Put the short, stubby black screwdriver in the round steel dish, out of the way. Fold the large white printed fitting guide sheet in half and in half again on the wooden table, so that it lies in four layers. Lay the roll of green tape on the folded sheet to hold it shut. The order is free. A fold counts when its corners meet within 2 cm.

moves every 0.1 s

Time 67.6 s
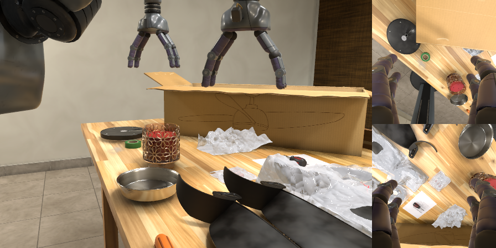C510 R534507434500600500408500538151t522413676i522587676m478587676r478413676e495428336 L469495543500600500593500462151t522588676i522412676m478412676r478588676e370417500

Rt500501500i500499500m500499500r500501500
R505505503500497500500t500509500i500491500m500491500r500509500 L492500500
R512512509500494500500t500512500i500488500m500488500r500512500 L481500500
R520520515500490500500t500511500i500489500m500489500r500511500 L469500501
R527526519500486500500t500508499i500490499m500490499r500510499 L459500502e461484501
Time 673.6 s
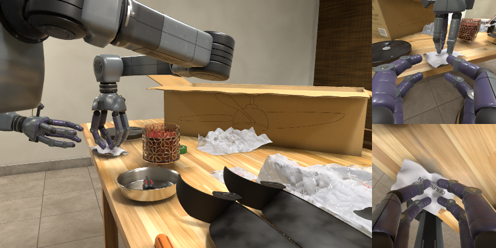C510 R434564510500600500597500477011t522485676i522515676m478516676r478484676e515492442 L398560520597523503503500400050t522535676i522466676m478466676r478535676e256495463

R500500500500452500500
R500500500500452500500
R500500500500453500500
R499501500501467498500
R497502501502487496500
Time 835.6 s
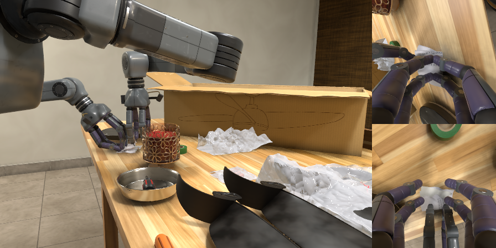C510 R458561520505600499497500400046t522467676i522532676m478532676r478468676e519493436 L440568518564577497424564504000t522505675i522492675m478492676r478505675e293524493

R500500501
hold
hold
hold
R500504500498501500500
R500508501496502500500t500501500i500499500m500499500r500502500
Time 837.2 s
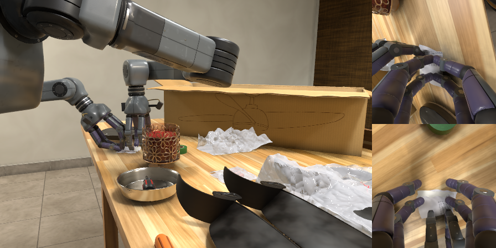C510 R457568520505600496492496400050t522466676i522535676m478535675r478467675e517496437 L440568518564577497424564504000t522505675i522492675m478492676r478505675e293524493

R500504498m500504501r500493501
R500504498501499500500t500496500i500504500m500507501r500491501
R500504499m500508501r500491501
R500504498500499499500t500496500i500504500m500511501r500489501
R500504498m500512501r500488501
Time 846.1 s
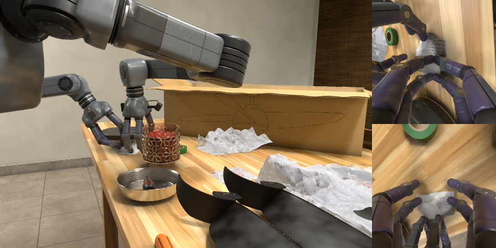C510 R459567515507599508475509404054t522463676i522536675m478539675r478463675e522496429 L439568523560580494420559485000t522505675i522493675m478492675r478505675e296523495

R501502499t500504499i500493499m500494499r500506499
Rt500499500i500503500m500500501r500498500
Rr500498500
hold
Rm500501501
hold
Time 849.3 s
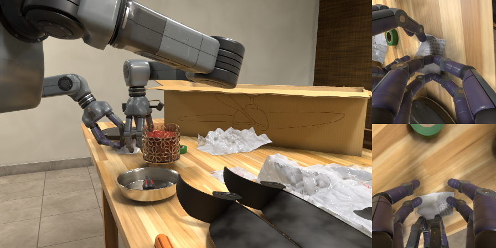C510 R459568516504600498484499401057t522462676i522538675m478538676r478462676e519496433 L439568523560580494420559485000t522505675i522493675m478492675r478505675e296523495

R500505499500500499500r500497501 L501501500503500501500
Rm500501501 L501499499505500501500
R500505500 L501497499507500501500
L501496500507500500500
L502497505505501500500
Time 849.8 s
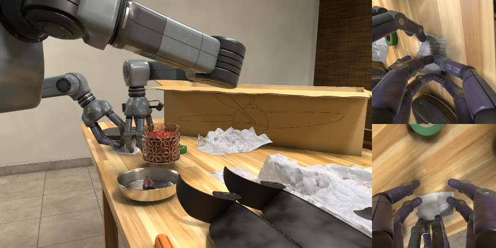C510 R459568516505600499484500401057t522462676i522538675m478538676r478462676e520496433 L439566522559581502420559491000t522505675i522493675m478492675r478505675e296524495

L503500510503502500500
L504501513502502499500
L503500513502501499500
L503500513503501500500
Rm500501501 L503500513503502500500
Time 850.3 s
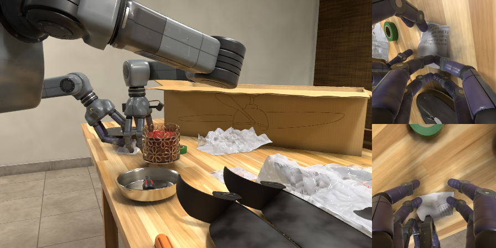C510 R459568516505600499484499401057t522462676i522538675m478538676r478462676e519496433 L441566529559580504420559497000t522505675i522493675m478492675r478505675e298523497

L503500513502502499500
Rr500496501 L503501512502501499500
L502502507
L501504503
L500505501
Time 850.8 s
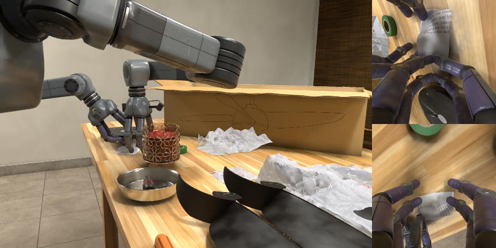C510 R459568516504600499484499401057t522462676i522538675m478538676r478462676e519496433 L442567533560580505420560500000t522505675i522493675m478492675r478505675e299523498

Rm500501501 L500505500
L500505500
L500505500t500481490
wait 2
Rm500502501
hold
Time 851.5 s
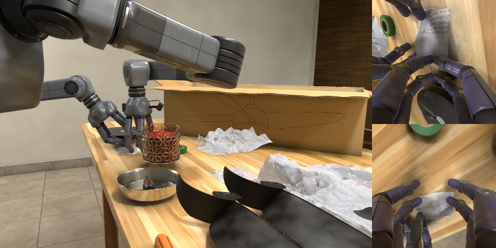C510 R459568516505600498484499401057t522462676i522538675m478538676r478462676e519496433 L442568533560580505420560500000t522504675i522492676m478492675r478505675e299524497

hold
R500503500500501499500
R500500500500502499500m500500501r500499500
R501498500500502500500i500499500m500501500r500499500
R501496500500502500500m500501500
R501494499500502500500r500501500
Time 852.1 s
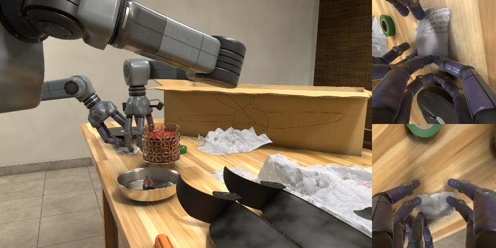C510 R459567516505600498481499402057t522462676i522538675m478538676r478461676e520496432 L442568533560580505420560500000t522504675i522492676m478492675r478505675e299524497

R500493499500503500500
R501493500500503499500m500499500
R501493500500503499500
R501493499500503500500t500504500i500495500m500494499r500506499
R501494499500503500500t500500501i500500501m500499500r500501500
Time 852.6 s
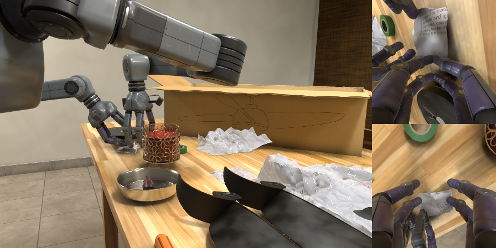C510 R459563516505600498475500403055t522463676i522537675m478537676r478462676e520495432 L442568533560580505420560500000t522504675i522492676m478492675r478505675e299524497

hold
R500499500t500499500i500502500
hold
Rm500501500
hold
R501496500
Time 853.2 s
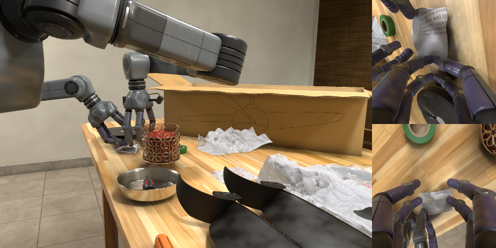C510 R459562515505600498474500403055t522463676i522537676m478537676r478463676e520495432 L442568533560580505420560500000t522504675i522492676m478492675r478505675e299524497

R502492499
R502491499
R501491500
R501490500
R502491500
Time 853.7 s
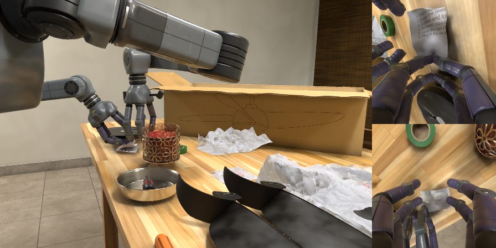C510 R460557515505600498474500403055t522463676i522537676m478537676r478463676e521493432 L442568533560580505420560500000t522504675i522492676m478492675r478505675e299524497

R502495500
hold
R500500500
hold
R501500500500501501500t500499500m500501500
R510499499500508501500
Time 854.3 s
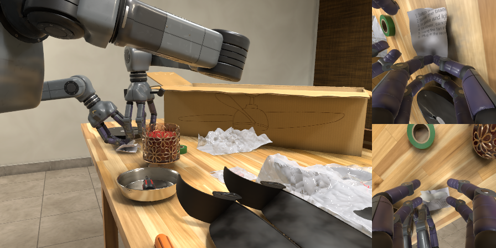C510 R461555515504600498472500404055t522463676i522537676m478537676r478463676e521492431 L442568533560580505420560500000t522504675i522492676m478492675r478505675e299524497

R520498498500515501500t500499500i500501500r500499500
R525498498501517501500t500499500
R525499498501517501500t500499500i500502500m500501500r500498500
R524500498501518500500t500499500
R524502499501518500500t500499500m500502500
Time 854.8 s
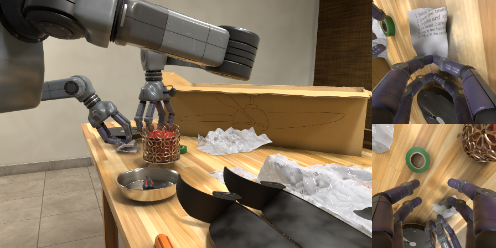C510 R474555514503600499442501419058t522462676i522539676m478538676r478461676e525491423 L442568533560580505420560500000t522504675i522492676m478492675r478505675e299524497

R524504499501517501500t500499500r500499500
R525505498501517501500t500499500i500501500r500499500
R525506498500518501500t500499500
R524508498500518501500t500499500i500502500m500501500r500498500
R524510498501517501500t500499500i500501500r500499500
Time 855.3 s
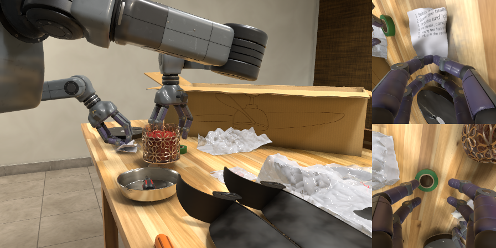C510 R488558513500600499418500443060t522460676i522540676m478540676r478460676e527491416 L442568533560580505420560500000t522504675i522492676m478492675r478505675e299524497

R522510498501516501500r500499500
R514506499501510500500
hold
hold
hold
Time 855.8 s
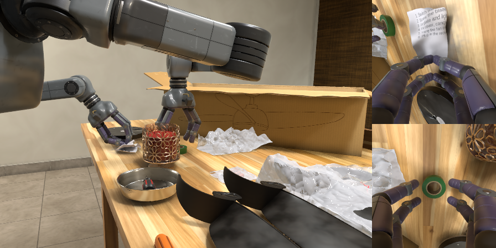C510 R493560512500600500411500454061t522460676i522540676m478540676r478460676e528491412 L442568533560580505420560500000t522504675i522492676m478492675r478505675e299524497

R500505500
R500511500
R500513501
R500512501
R500512501
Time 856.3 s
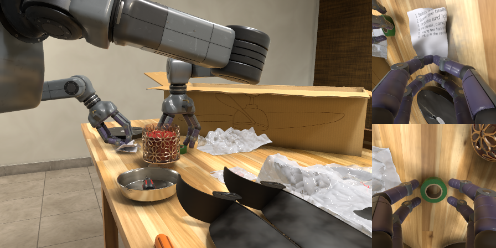C510 R493566512500600500412500453061t522460676i522540676m478540676r478460676e528493412 L442568533560580505420560500000t522504675i522492676m478492675r478505675e299524497

R501511500
R501507500
hold
hold
Rt500504500i500496500m500496500r500504500
Rt500505500i500495500m500495500r500505500
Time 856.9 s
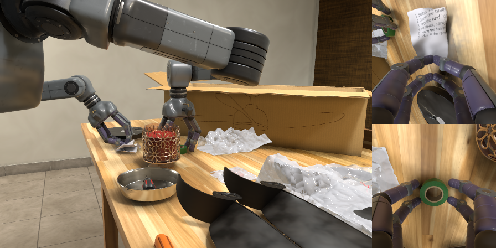C510 R493568512500600500412500453058t522462676i522539676m478539676r478461676e528494412 L442568533560580505420560500000t522504675i522492676m478492675r478505675e299524497

Rt500505500m500495500r500505500
Rt500505500i500495500m500495500r500505500
Rt500505500i500495500m500495500r500505500
Rt500505500i500495500m500495500r500505500
Rt500505500i500495500m500495500r500505500
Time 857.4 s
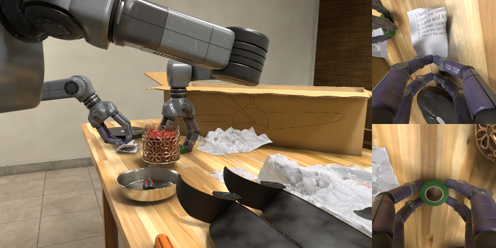C510 R493568512500600500412500453044t522469676i522532676m478534676r478468676e528494412 L442568533560580505420560500000t522504675i522492676m478492675r478505675e299524497

Rt500499500i500496500m500499500r500501500
Rt500503499m500495499r500504499
Rt500508497i500489497m500486496r500513496
Rt500515495i500482494m500479493r500521493
Rt500515495i500479493m500477493r500523493
Rt500514496
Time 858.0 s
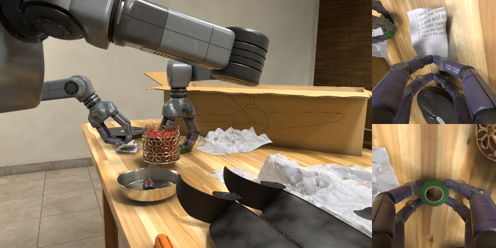C510 R493568512500600500411500453037t523472675i522528675m478532675r478470675e528494412 L442568533560580505420560500000t522504675i522492676m478492675r478505675e299524497

hold
Ri500482495r500521494
hold
hold
R499494501
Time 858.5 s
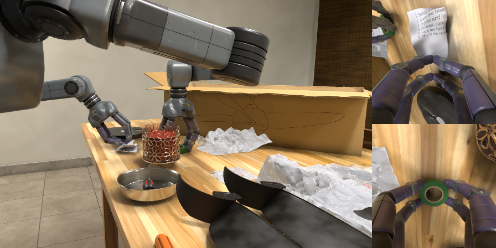C510 R493568512500600500411500453036t523473675i522528675m478531675r478470675e528494412 L442568533560580505420560500000t522504675i522492676m478492675r478505675e299524497

R498488501
R491483501e501493504
R483481501
R470478503
R459478505
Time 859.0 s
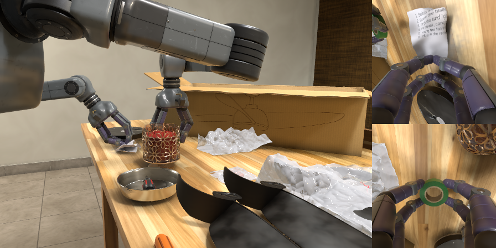C510 R485559513500600501411500454036t523472675i522528675m478531675r478470675e527492416 L442568533560580505420560500000t522504675i522492676m478492675r478505675e299524497

R453484506
R452493506
R452499506
R456501505
R463502504
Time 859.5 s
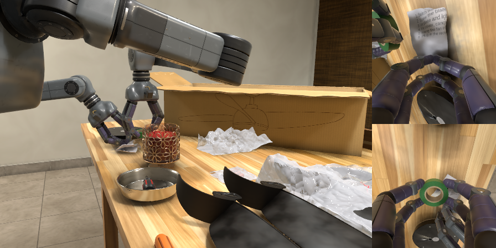C510 R459555516500600500411501453036t523472675i522528675m478531675r478470675e521495430 L442568533560580505420560500000t522504675i522492676m478492675r478505675e299524497

R471503503i501481494m501479494r501521494
R479503502
R486502501500500501500t498512497i501481494m501479494r501521494
Ri501481494m501478494r501521494
R499500500i501481494m501478494r501521494
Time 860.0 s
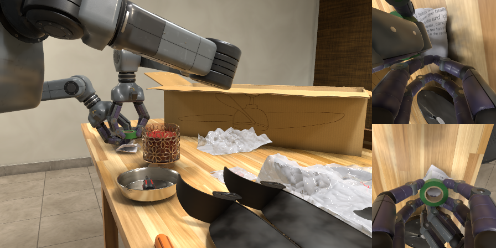C510 R448556517500600500411500454037t523472675i522528675m478531675r478470676e517497436 L442568533560580505420560500000t522504675i522492676m478492675r478505675e299524497

Rt499512496i501482494m501478494r501522493
Ri501482494m501479494r501522493
R500501500i501482494m501479494r501522493
R500505500500497500500i501481494m501479493r501522493
R501509501500495500500i501481494m501478493r501522493
R501511501500495500500i501481494m501478493r501522493
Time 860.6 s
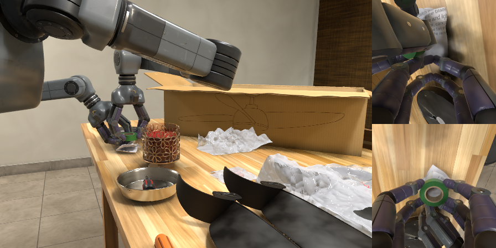C510 R448558517500600500414500449037t523472675i522528675m478531676r478470676e517498436 L442568533560580505420560500000t522504675i522492676m478492675r478505675e299524497

R501511501500495500500i502481494m502479494r502522493
R501510500i502481494m502479494r502522493
R502509500i502481494m502479494r502522493
R502508501i502481494m502479494r502522493
R502507502i502481494m502479494r502522493
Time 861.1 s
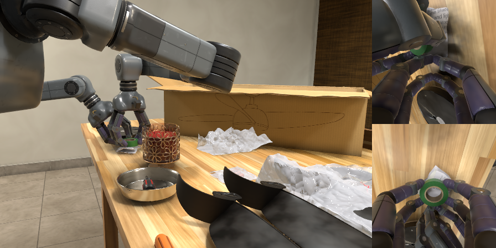C510 R449564517500600500416500446037t523472675i522528675m478531676r478470676e517499435 L442568533560580505420560500000t522504675i522492676m478492675r478505675e299524497

R501504501i502481494m502479494r502522493
Rt499514496i500480494m500477493r500523493
hold
hold
R501503501
R501506501
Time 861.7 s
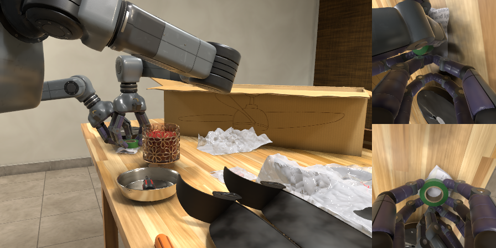C510 R450565517500600500416500446036t523472675i522528675m478531676r478470676e517499435 L442568533560580505420560500000t522504675i522492676m478492675r478505675e299524497

R501507500
R501505500
R501503500
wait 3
R500500500
hold
R500499500t499509497i500486496m500483495r500517495
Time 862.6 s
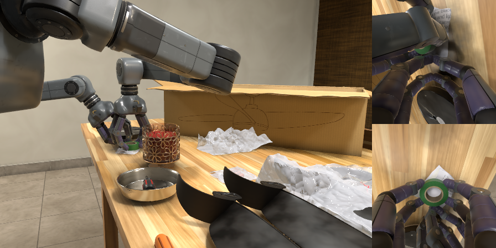C510 R450567518500600500416500446036t523472675i522528675m478531676r478470676e517500435 L442568533560580505420560500000t522504675i522492676m478492675r478505675e299524497

R500498500t499499499i500498499m500495499r500504499
Rt499493500i500507500m500503500r500496500
Rt499492500i500508500m500505500r500495500
Rt499493501i500508501m500505500r500495500
Rt499497501i500507501r500497500
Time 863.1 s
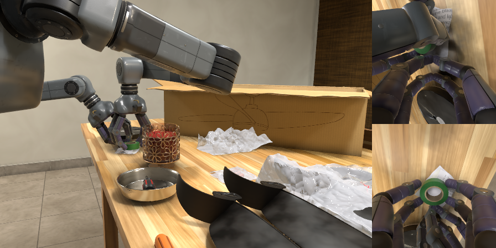C510 R450566517500600500416500446050t522464675i522534675m478535676r478465676e517500435 L442568533560580505420560500000t522504675i522492676m478492675r478505675e299524497

Rm500501500r500499500
Rt500501500
Rm500499500
R500499500i500504501m500500501
R500493500
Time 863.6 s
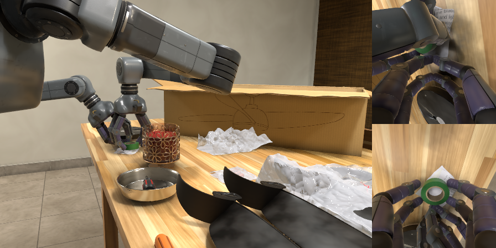C510 R450566517500600500416500446054t522464676i522537676m478536676r478464676e517500435 L442568533560580505420560500000t522504675i522492676m478492675r478505675e299524497

R501486500t500499500i500505501m500501500r500499500
R502484500i500501500
R505487502500500499500i500497499
R512491505499500498500
R518495509499500497500t500501500i500499500m500499500
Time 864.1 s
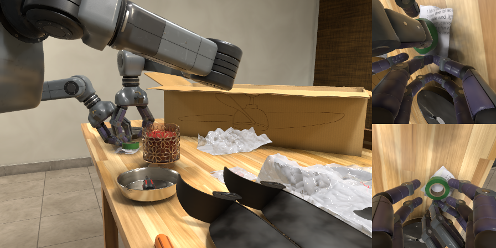C510 R453559518501600500416501446056t522463676i522538676m478537676r478463676e518497435 L442568533560580505420560500000t522504675i522492676m478492675r478505675e299524497

R520498511499500496500t500504499i500495499m500494499r500505499
R520500510498499495500t500501500i500499500m500499500r500501500
R520502510498500495500t500504499i500494499m500495499r500506499
R520505511499500496500t500500501i500500501m500500501r500500501
R520507511499500496500i500499500m500501500
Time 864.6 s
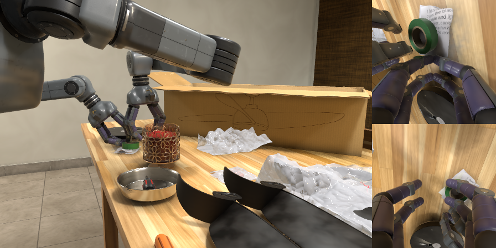C510 R464559524509600497416506446048t522467675i522534675m478533675r478467675e517495438 L442568533560580505420560500000t522504675i522492676m478492675r478505675e299524497

R519507509499500496500
R511505505m500501500
R503502501500500499500
hold
hold
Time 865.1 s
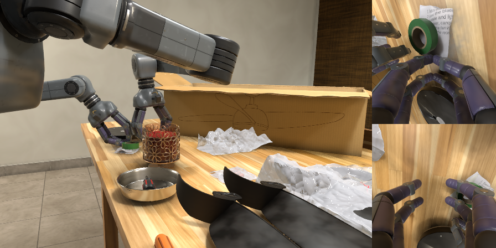C510 R469561526513599496416509446050t522465676i522534676m478535676r478466676e517494439 L442568533560580505420560500000t522504675i522492676m478492675r478505675e299524497

R498496493 L500499500
R497492486 L500495500
R497492483 L498494500
R497494482 L495494500
R496497483e507495490 L493496500
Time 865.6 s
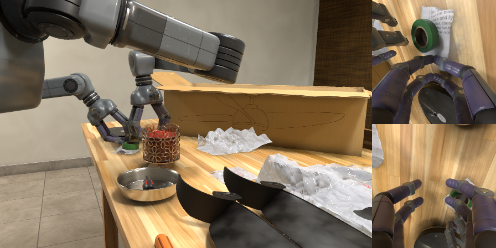C510 R468558519513599496416509446050t522465676i522534676m478535676r478466676e520494434 L441566534560580505420560500000t522505675i522492676m478492675r478505675e298523498

R497500485 L493498500
R499500491
R500500496 L499500500
Lt500482490i500529484m500529484
Lt500488493i500521489m500521489r500480489
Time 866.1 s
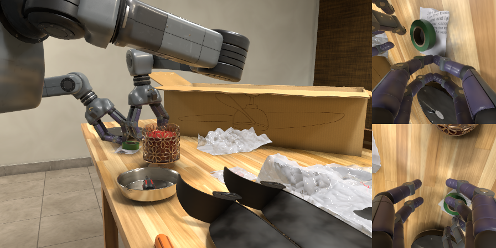C510 R467558515513599496416509446050t522465676i522534676m478535676r478466676e521492432 L439566534560580505420560500000t522505675i522492676m478492675r478505675e296522497

Lt500495496i500512494m500511494r500489494
Lt500501499i500502499m500502499r500499499
Lt500501499
L500499500i500501499m500502499
hold
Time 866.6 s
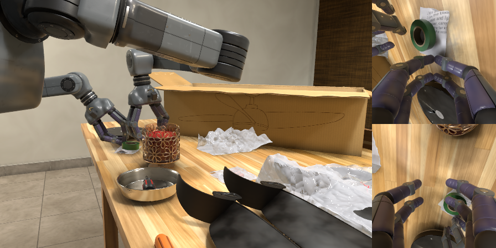C510 R467558515513599496416509446050t522465676i522534676m478535676r478466676e521492432 L439566534560580505420560500000t522509675i522492675m478491675r478507675e296522497

hold
Li500502499
hold
R498500500499498501500t500492499i500508500m500508500r500492499 L498501499
R495499499497496504500t500484499i500516500m500516500r500484499 L494501497t500501501i500500501m500500501r500502501
R492498499495495506500t500481500i500519501m500519500r500481500 L492501497
R492499498495494507500i500514500 L491501497
